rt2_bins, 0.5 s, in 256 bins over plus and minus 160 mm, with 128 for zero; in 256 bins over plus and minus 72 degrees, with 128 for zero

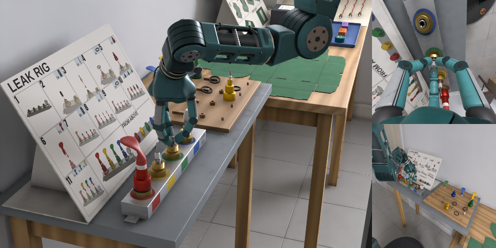R 420 113 67, 0 0 -100, -53 85 0, 11, tips 0 -13 152, 10 6 152, -14 8 152. Base. Camera 262 1167 605, 11 -90 -43, -99 -12 0

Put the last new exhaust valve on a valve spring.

0 128 128 128 128 128 128 214 128 124 128 133 131 128 126 129 128 128 128 128
